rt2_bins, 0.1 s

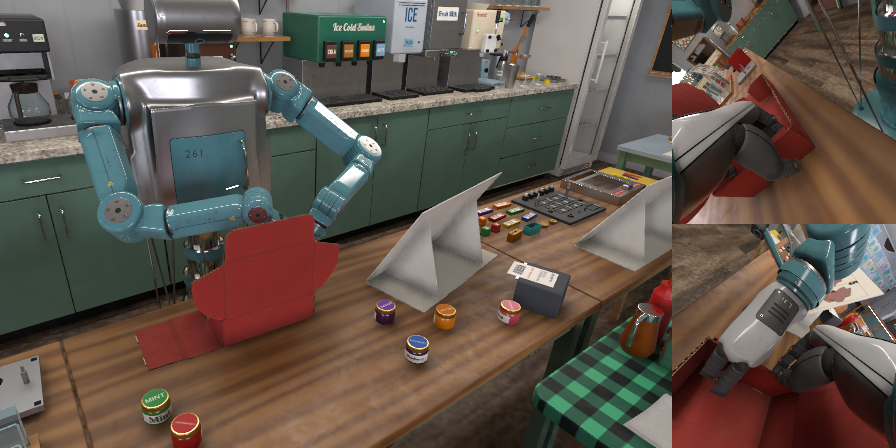R 439 100 96, 3 -1 -100, 20 98 0, 0, tips 14 48 122, 20 52 125, 3 45 122. L 367 107 45, 0 0 -100, 2 100 0, 30, tips 15 -24 124, 21 -69 126, 4 -69 125. Base. Camera 1282 -382 706, -74 51 -44, 55 83 4

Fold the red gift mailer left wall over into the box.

0 128 128 125 128 128 128 255 128 128 128 128 128 128 128 128 128 128 128 128 128 128 128 175 128 128 128 128 128 128 128 128 128 128 128 128
